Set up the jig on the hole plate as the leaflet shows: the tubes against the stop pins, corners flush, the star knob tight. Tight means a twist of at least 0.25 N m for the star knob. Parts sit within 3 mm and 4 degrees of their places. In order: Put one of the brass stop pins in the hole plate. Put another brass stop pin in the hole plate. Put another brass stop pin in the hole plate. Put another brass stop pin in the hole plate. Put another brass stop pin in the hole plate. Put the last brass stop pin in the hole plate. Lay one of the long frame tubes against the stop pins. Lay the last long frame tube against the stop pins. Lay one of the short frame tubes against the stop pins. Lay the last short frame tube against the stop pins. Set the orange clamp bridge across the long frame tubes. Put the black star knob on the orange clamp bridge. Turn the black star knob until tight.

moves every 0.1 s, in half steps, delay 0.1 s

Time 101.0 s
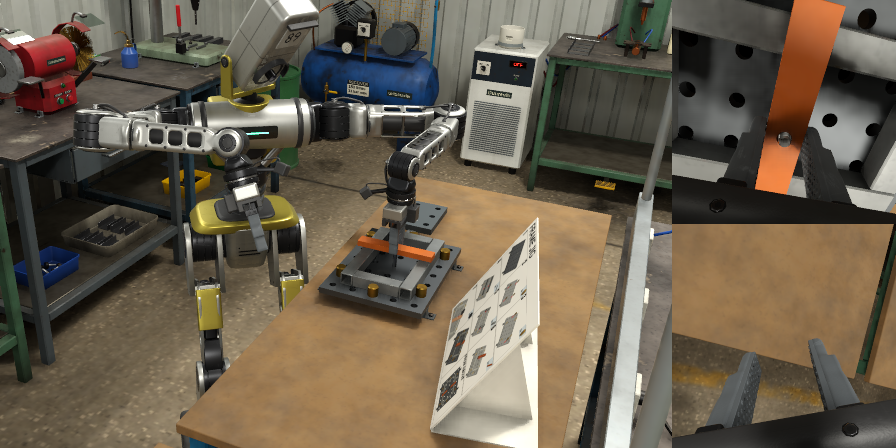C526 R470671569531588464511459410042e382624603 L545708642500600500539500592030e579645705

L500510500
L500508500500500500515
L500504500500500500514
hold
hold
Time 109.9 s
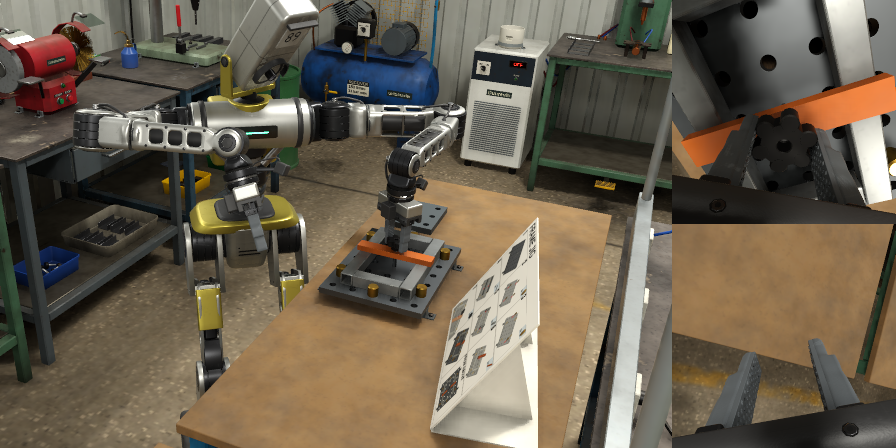C526 R470671569531588464511459410042e382624603 L545705642500600500540500408043e579645705

L498500500500608500500e498494500
L500500500500608500500
L500500500500606500500
L500500500500606500500
L500500500500606500500
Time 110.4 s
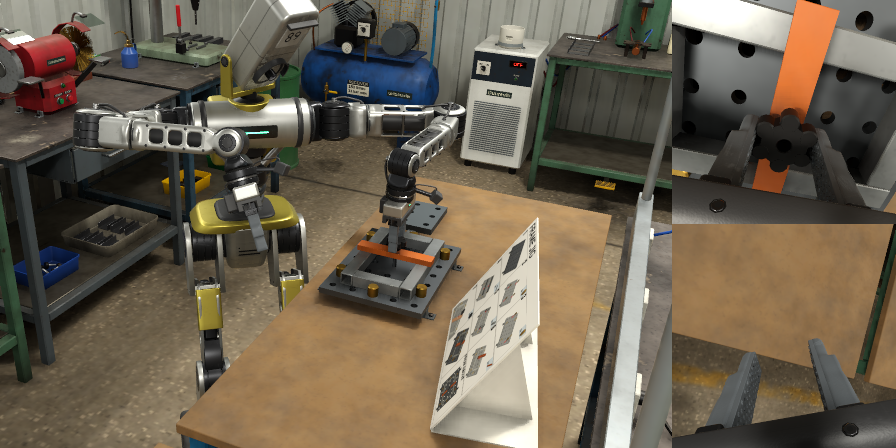C526 R470671569531588464511459410042e382624603 L545705642500600500444500417043e579645705

L500500500500606500500
L500500500500608500500
L498500500500608500500e498494500
L498500500500606500500
L498500500500598500514
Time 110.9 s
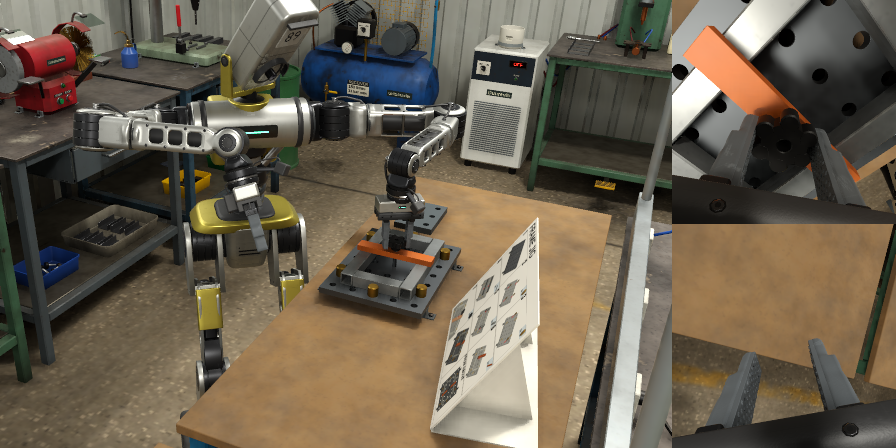C526 R470671569531588464511459410042e382624603 L545705642501600500400501502043e579644705

L498500500500562500512
L498500500500524500500
hold
L502500500500492500500
L502500500500452500500
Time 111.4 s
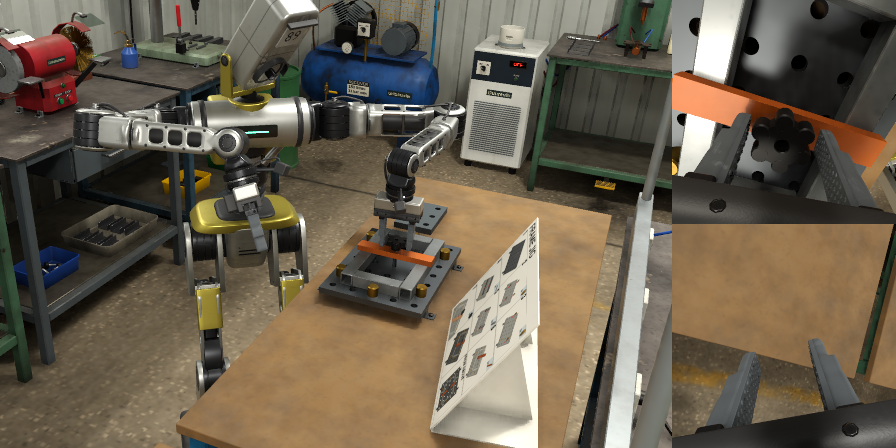C526 R470671569531588464511459410042e382624603 L545705642500600500404501528055e579644705

L500500500500412500500
L500500500500394500500
L500500500500390500500
Re500500502 L500500500500388500500e500494500
L500500500500388500500
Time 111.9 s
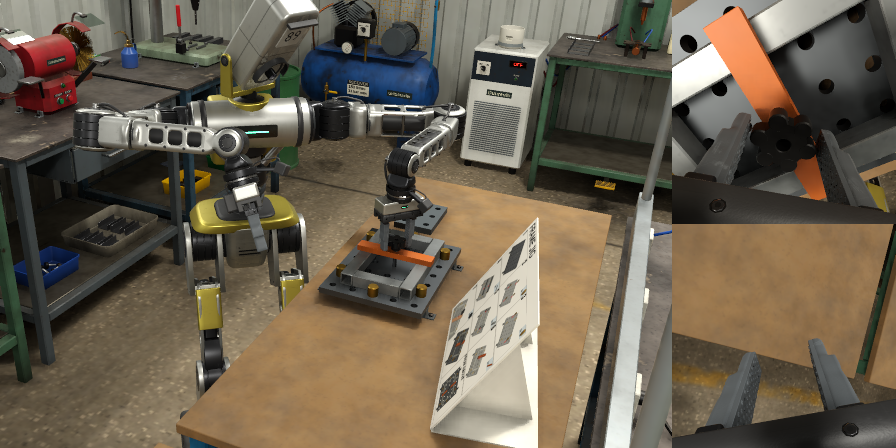C526 R470671569531588464511459410042e382624603 L545705642501600500421501439055e579644705

L500498498500390500500
L500500500500390500500
L500502500500390500500
L500502500500390500500
L500500500500388500500
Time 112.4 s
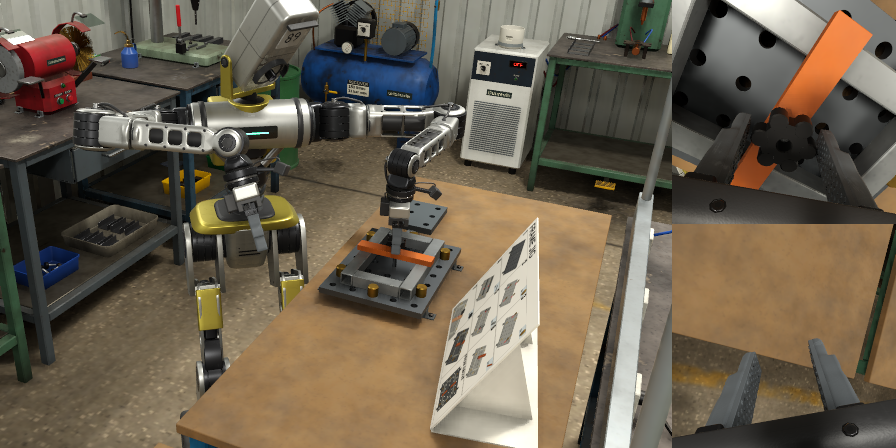C526 R470671569531588464511459410042e382624603 L544705642500600501512501401055e579645705

L500500500500388500500e498494502
L500500500500390500500
L500500500498390500500
L500500500500390500500
L500500500500390500500
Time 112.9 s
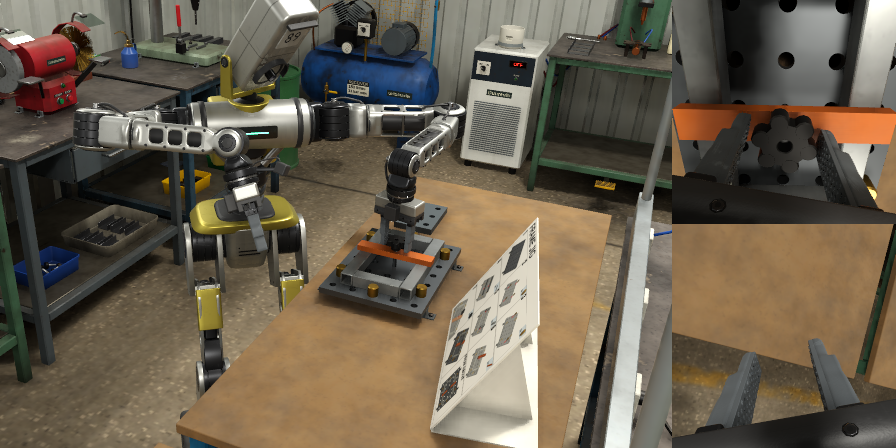C526 R470671569531588464511459410042e382624603 L544705642499600500592501461055e579645705

L500500500500390500500
L500500500500390500500
L500500500500388500500
L500500500500388500500e498496498
L500500500500390500500
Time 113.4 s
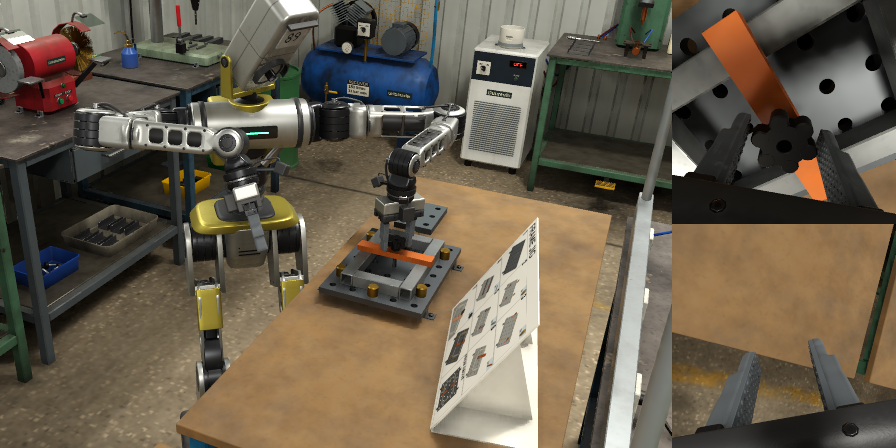C526 R470671569531588464511459410042e382624603 L544705642499600500580501560055e579645706

L500500500500390500500
L500500500500390500500
L500500500500390500500
L500500500500390500500
Re500502500 L500500500502396500500e500494498
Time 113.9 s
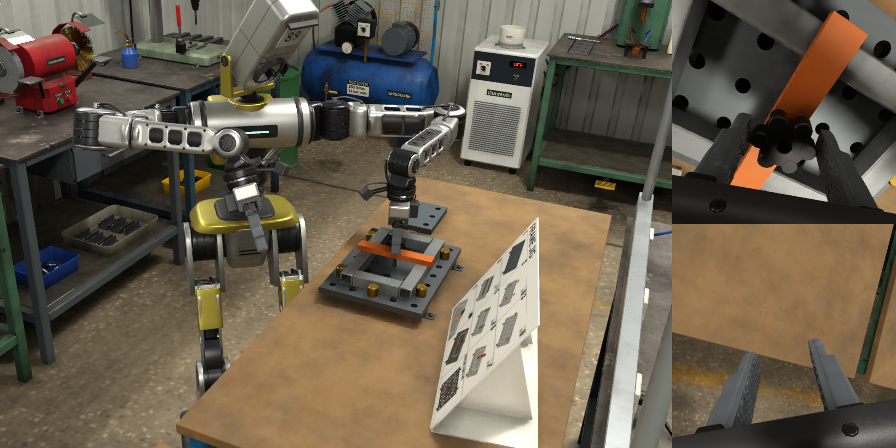C526 R470671569531588464511459410042e382623603 L545705642500600499490501599055e579645706

L500500500502434500500
hold
hold
L500500500500500500477
hold
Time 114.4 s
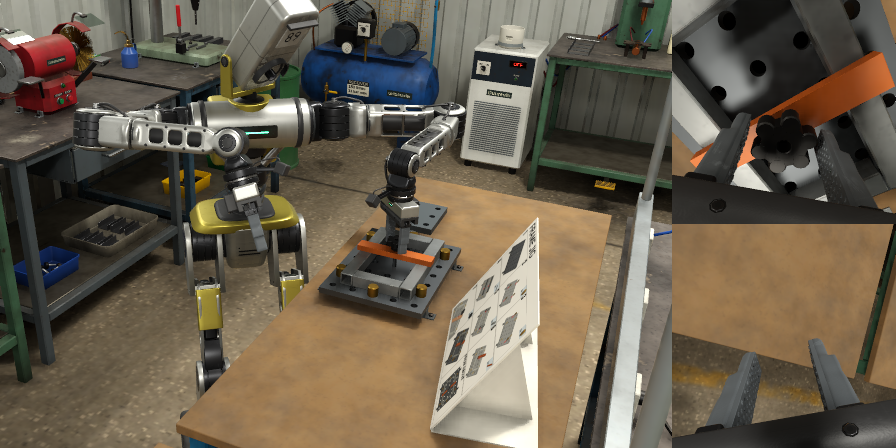C526 R470671569531588464511459410042e382624603 L545705642500600500462500592054e579644705

hold
hold
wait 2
L500500500500544500500
L500500500500586500500
L500500500500602500500
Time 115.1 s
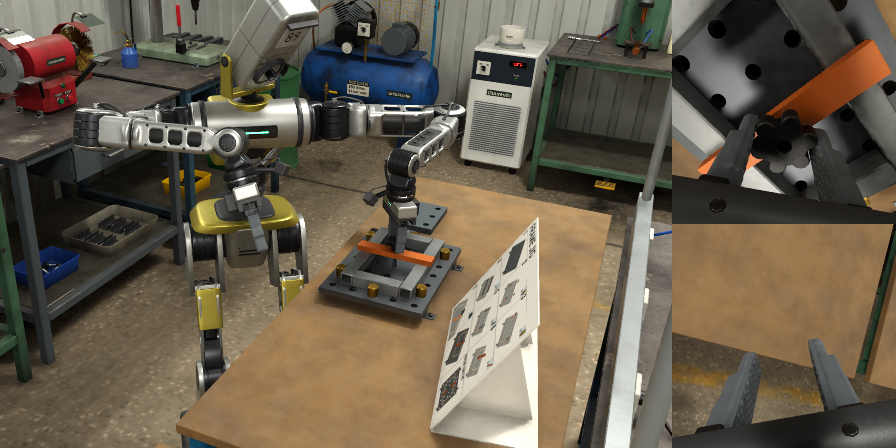C526 R470671569531588464511459410042e382624603 L545705642500600500492500600044e579645705

L500500500500602500500
L498500500500602500500
L498500500500604500500
L498500500500604502500e498494502
L498500500500604502500
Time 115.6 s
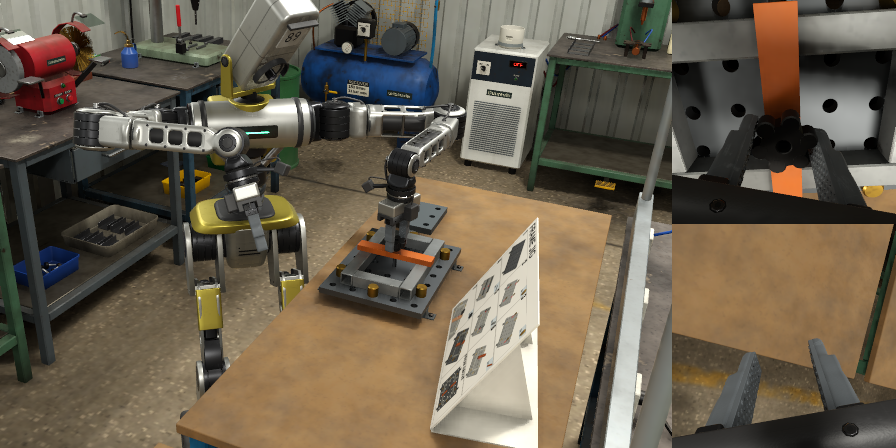C526 R470671569531588464511459410042e382623603 L545705642500600500577500563044e579645705

L498500500500602500500
L498500500500602500500
L498500500500604500500
L498500500500604500500
L498498500500604500500
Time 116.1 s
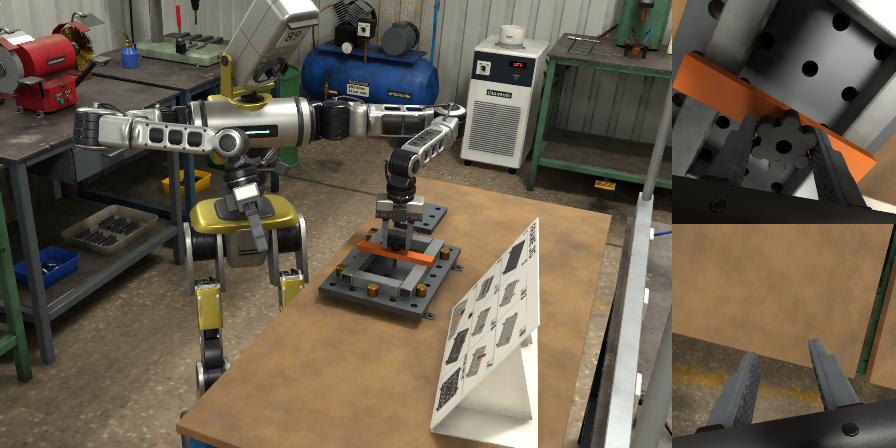C526 R470671569531588464511459410042e382623603 L545705642500600500596500472044e579645705

L498498500500602500500
Re500500502 L498498500500602500500e500494500
L498498500500604500500
L498498500500604500500
L498498500500604500500
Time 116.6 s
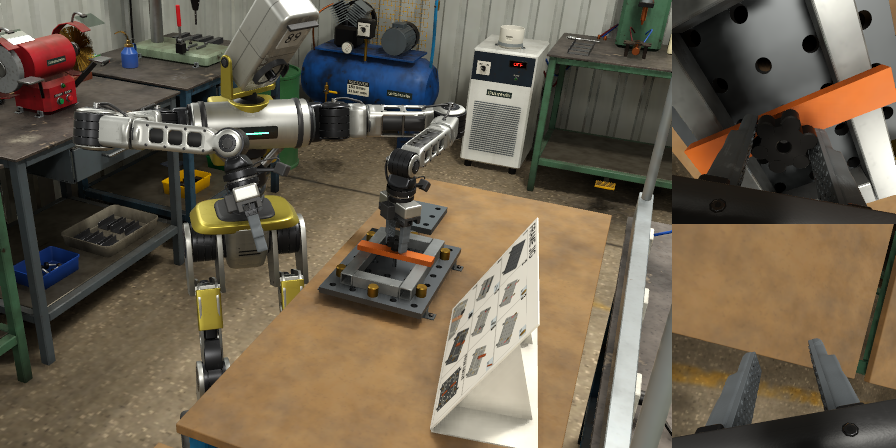C526 R470671569531588464511459410042e382623603 L545705642500600500532500405044e579644705

L498498500500602500500
L498498500500602500500
L498498502500604500500
L498498502500604500500e498494502
L498498502500602500500
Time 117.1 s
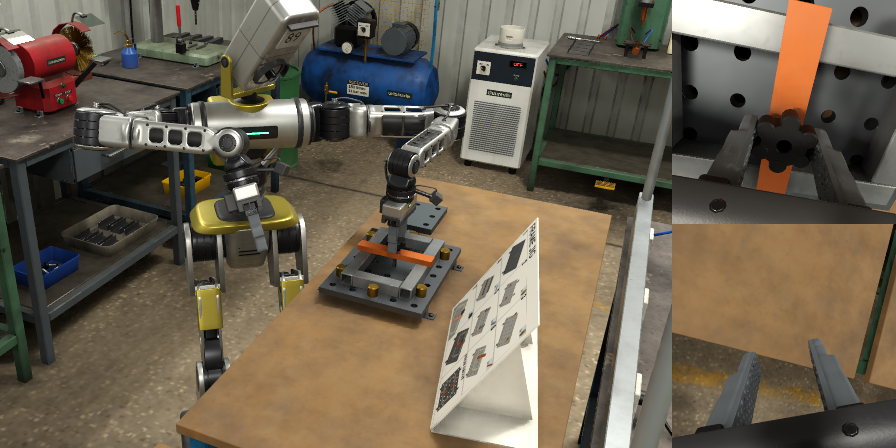C526 R470671569531588464511459410042e382623603 L545705642500600500440500420044e579644705

L498498500500602500500
L498498500502604500500
L498498500500604500500
L498498500500602500500
L498498500500596500515
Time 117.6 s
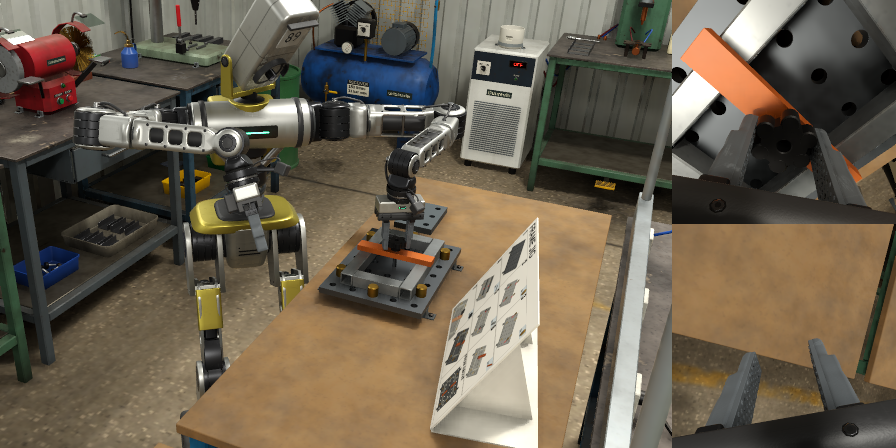C526 R470671569531588464511459410042e382623603 L545705642500600500400500503044e579645705

L498498500500560500512
L500498500500522498500
hold
L500500502500492500500
L500500502500454500500
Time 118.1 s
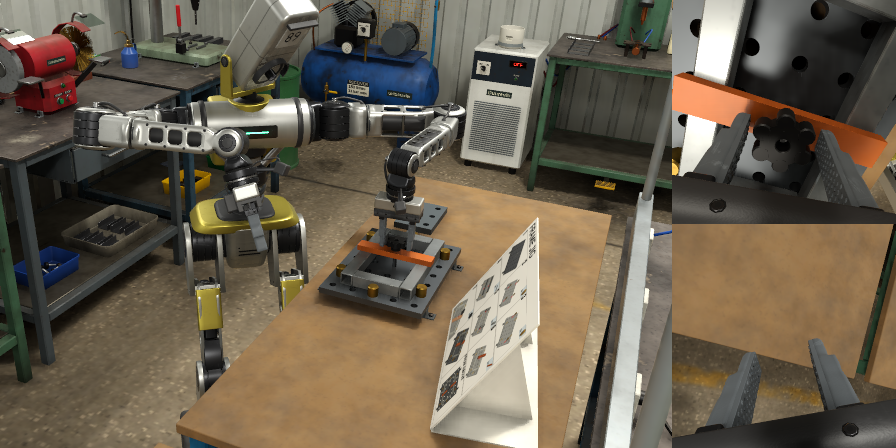C526 R470671569531588464511459410042e382623603 L544705642500600500404501528056e579645705

L500500500500412500500e498494500
L500502500500392500500
L500500500500390500500
L500500500500390502500
L500500500500388500500
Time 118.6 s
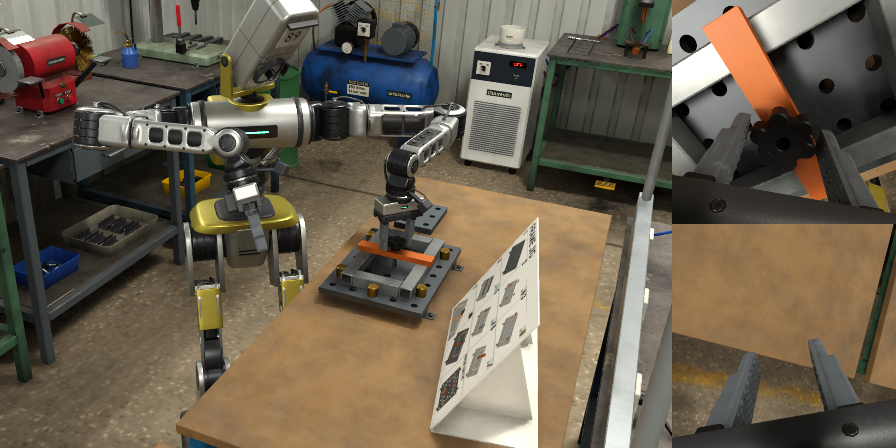C526 R470671569531588464511459410042e382623603 L544705642500600500421500439056e579645705

L500500500500388500500
L500500500500390500500e498496500
L500500500500390500500
L500498498500390500500
L500500500500390500500
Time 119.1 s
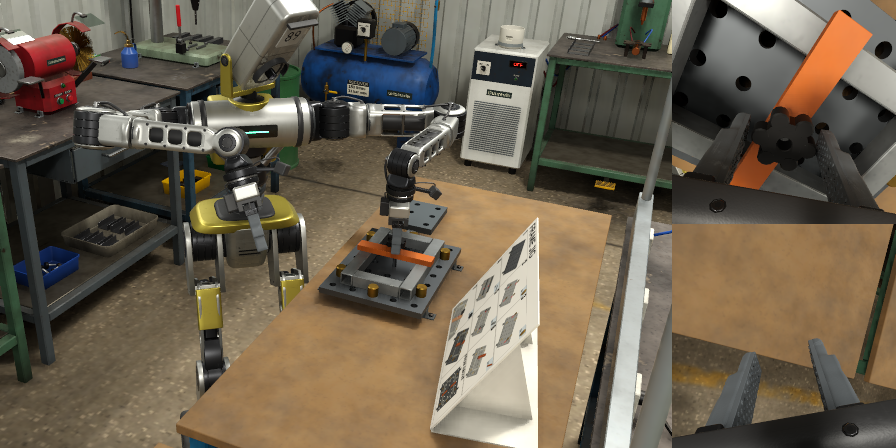C526 R470671569531588464511459410042e382623603 L544705642500600501512501401056e579644705

L500500500500390500500
L500500500500390500500
Re500500502 L500500500500388500500e500494502
L500500500500388500500
L500498500498390500500
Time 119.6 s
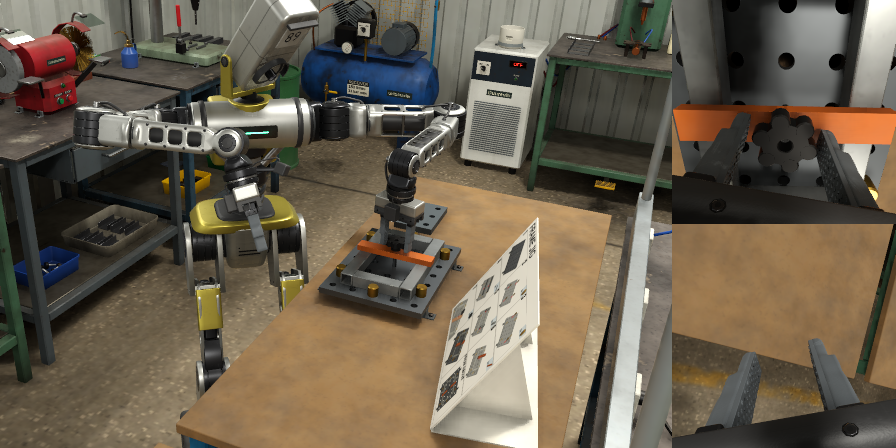C526 R470671569531588464511459410042e382623603 L544705642500600500592501460056e579644705

L500500500500390500500
L500500500500390500500
L500502500500390500500
L500500500500390500500
L500500500500390500500
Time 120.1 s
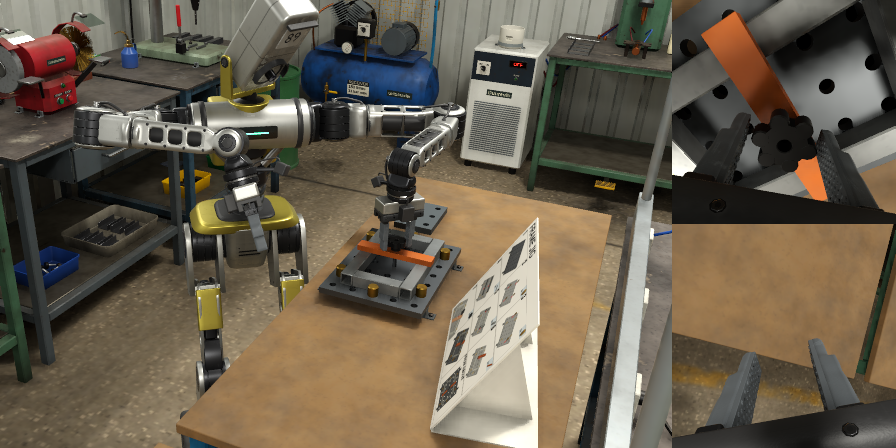C526 R470671569531588464511459410042e382623603 L544705642499600500581501559056e579645706

L500500500500388500500e498494500
L500500500500388500500
L500500498500390500500
L500500500502390500500
L500500500502398500500
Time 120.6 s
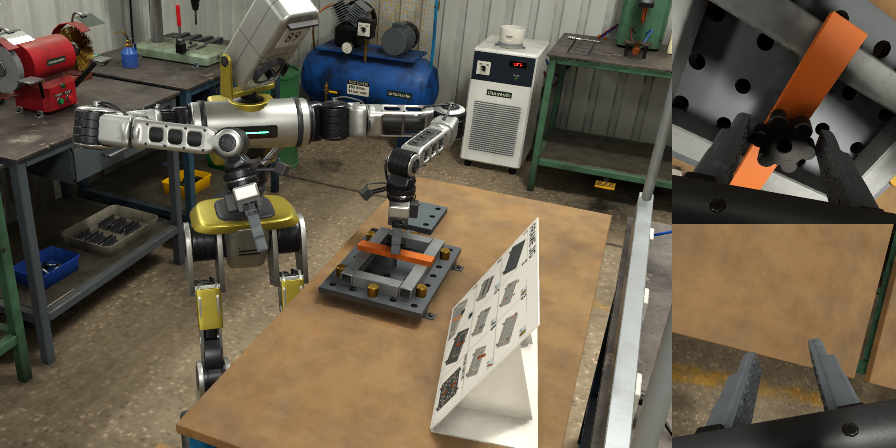C526 R470671569531588464511459410042e382623603 L545705642500600500490500600056e579645705

L500500500500436500500
L500500500500476500500
hold
L500500500500500500477
hold
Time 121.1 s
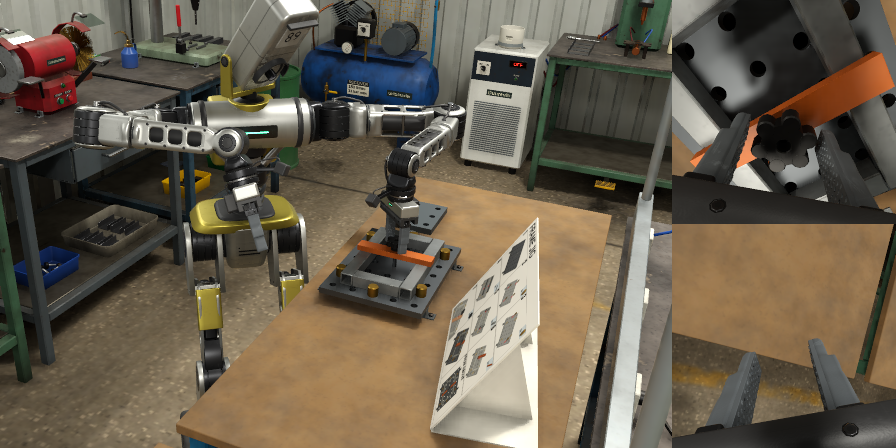C526 R470671569531588464511459410042e382623603 L544705642500600500462500592055e579645705

hold
hold
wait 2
L500500500500544500500
L500500500500586500500
L500500500500602500500e498496502
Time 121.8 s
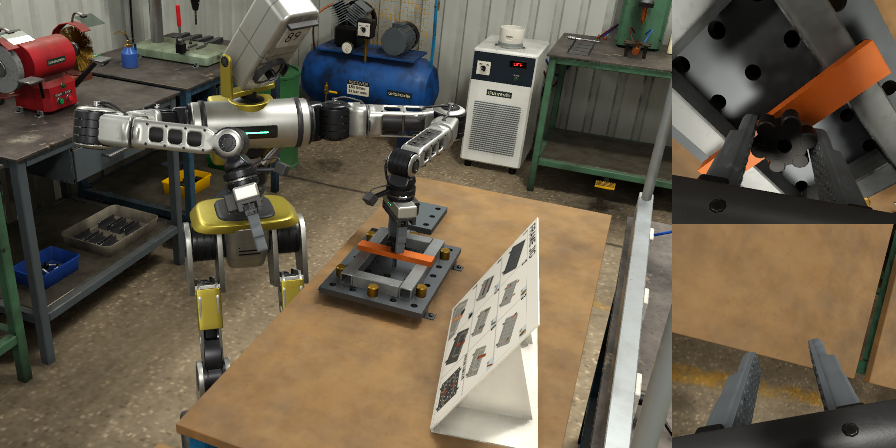C526 R470671569531588464511459410042e382623603 L544705642500600500492500600045e579645705

L500500500500602500500
L500500500500604500500
L500500500500604500500
L500500500500602500500
L500500500500602500500
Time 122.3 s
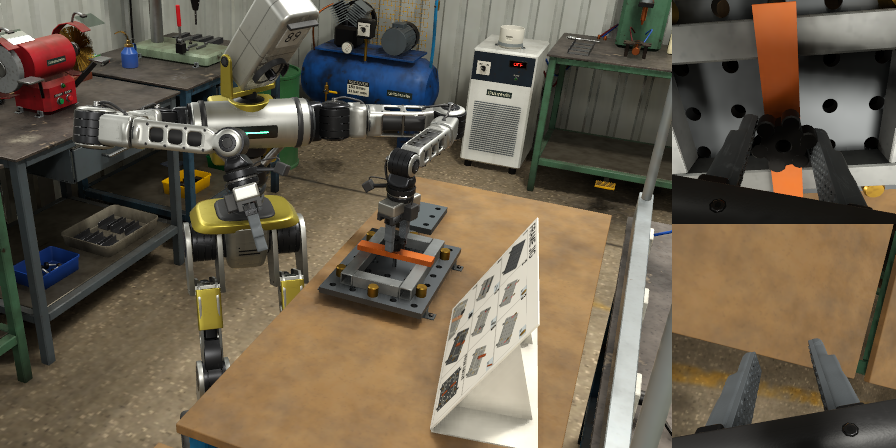C526 R470671569531588464511459410042e382623603 L544705642500600500578500563045e579645705

Re500502500 L500500500500604500500e500494498
L500500500500604500500
L498500500500602500500
L498500500500602500500
L498500500500604500500
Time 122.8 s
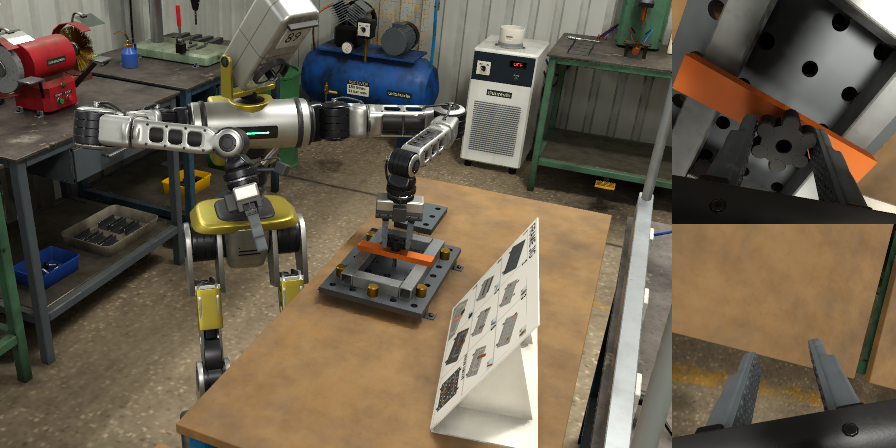C526 R470671569531588464511459410042e382623603 L545705642500600500596500472045e579645705

L498500500500604500500
L498500500500602500500
L498500500500602500500
L498500500500604500500e498494498
L498500500500604500500
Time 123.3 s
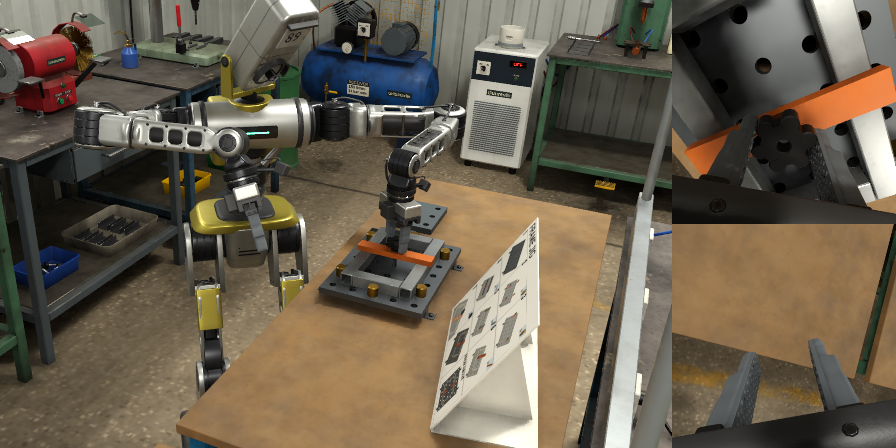C526 R470671569531588464511459410042e382623603 L545705642500600500532500405044e579645705

L498500500500602500500
L498498500500602500500
L498498500500604500500
L498498500500604500500
L498498500500602500500
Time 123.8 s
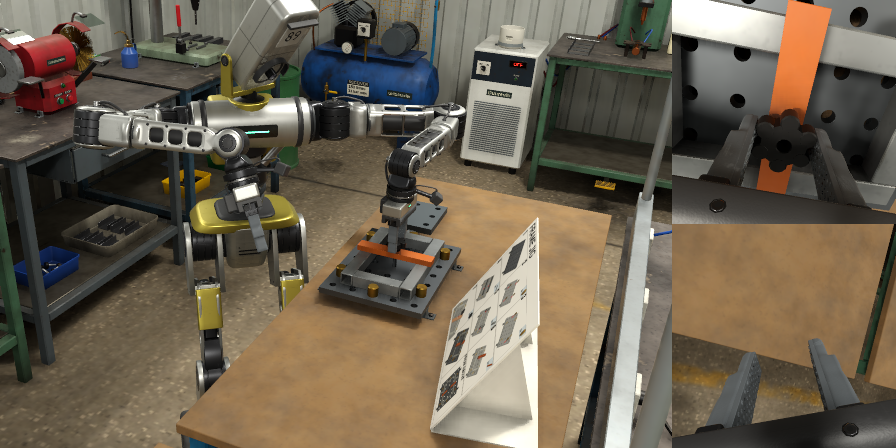C526 R470671569531588464511459410042e382623603 L545705642500600500440500420044e579645705

L498498502500602500500
Re500500502 L498498502500604500500e500494498
Re498508500 L498498502500604500500
L498498502500602500500
L498498502500596500515
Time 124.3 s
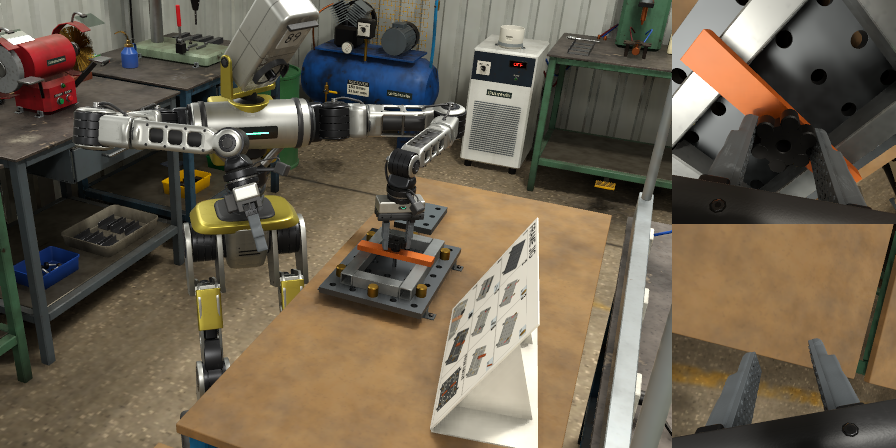C526 R470671569531588464511459410042e382624603 L545705642500600500400500503044e579644705

L500498502500560500512
L500498502500522500500
hold
L500500498500492500500
L500500500500452500500
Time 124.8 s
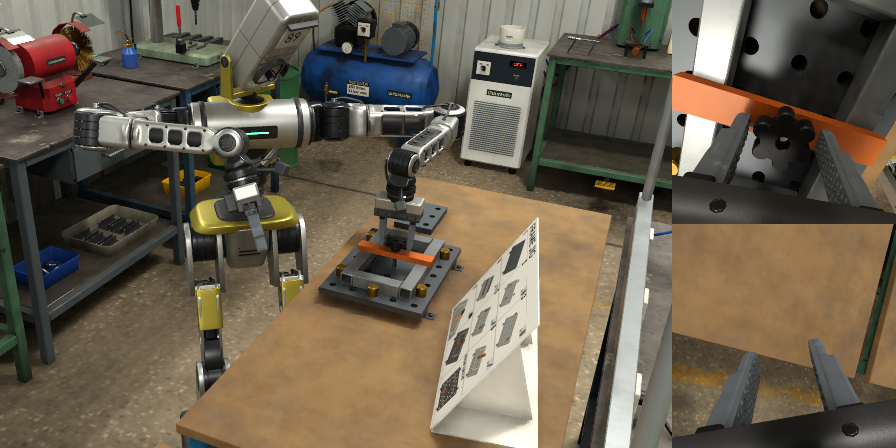C526 R470671569531588464511459410042e382624603 L545705642500600500404500528056e579645705

L500500500500412500500
L500500500500394500500
L500500500500390500500e498494500
L500500500500388500500
L500500500500390500500
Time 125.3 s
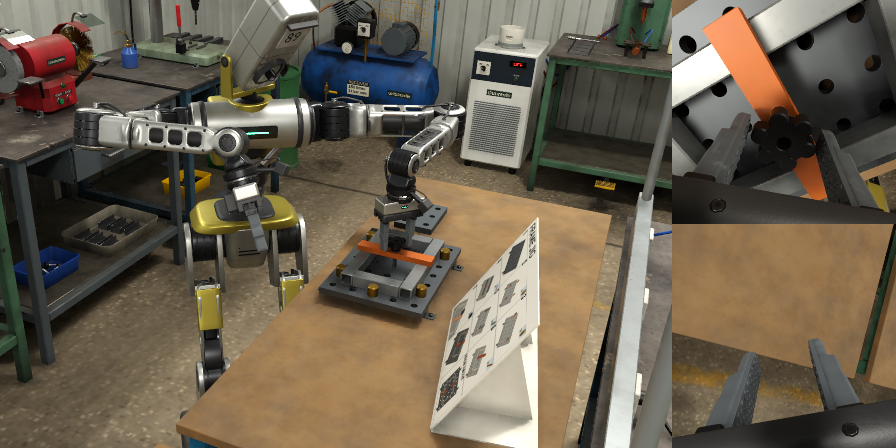C526 R470671569531588464511459410042e382623603 L545705642500600500421500439056e579644705

L500502500502390500500
L500500500500390500500
L500500500500390500500
L500500502500388500500
L500500500500388500500
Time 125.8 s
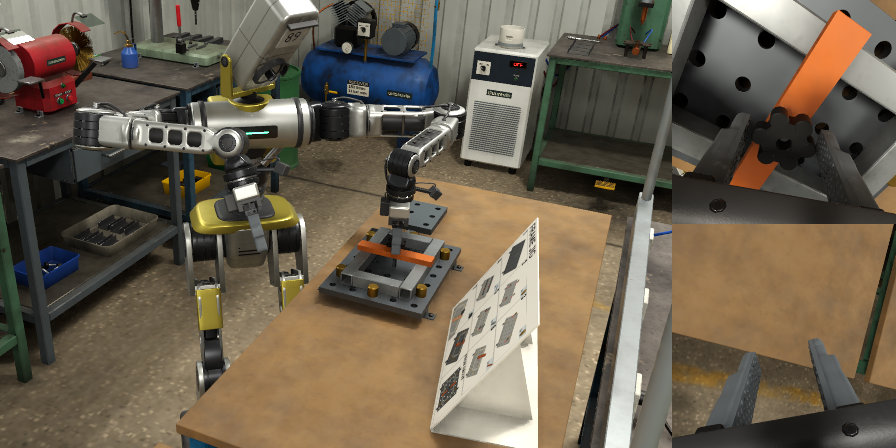C526 R470671569531588464511459410042e382624603 L544705642500600501512500401056e579645705

L500500500500390500500e498494502
L500500500500390500500
L500498500500390500500
L500500500500390500500
L500500500500388500500
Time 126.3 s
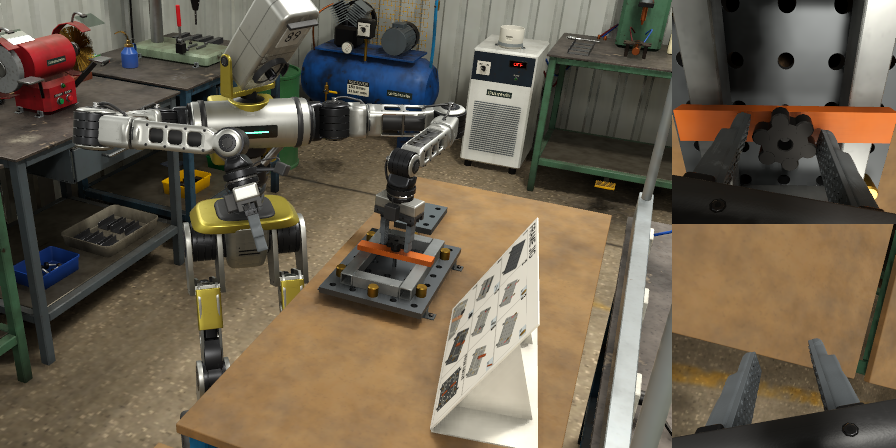C526 R470671569531588464511459410042e382623603 L544705642500600500592501460056e579645705

L500500500500388500500
L500500500500390500500
Re500502500 L500500500500390500500e500494500
L500500500500390500500
L500500498500390500500
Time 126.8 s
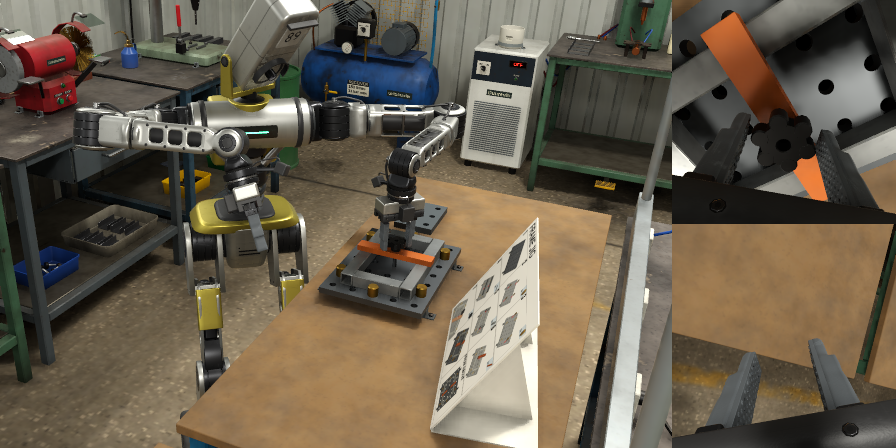C526 R470671569531588464511459410042e382624603 L544705642499600500581501559056e579644706

L500500500500390500500
L500500500500390500500
L500500500500390500500
L500500500502388500500
L500500500502396500500
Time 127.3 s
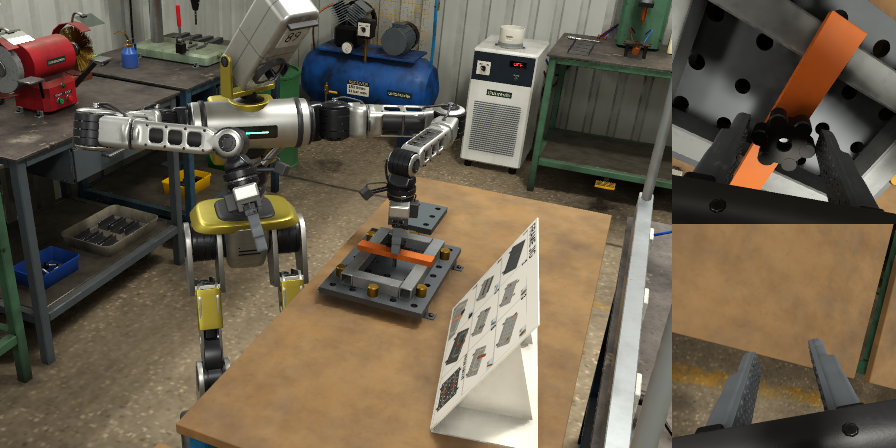C526 R470671569531588464511459410042e382624603 L545705642500600500490500600056e579645705

L500500500500436500500
L500500500500478500500
L500500500500496500500
L500500500500500500477
hold
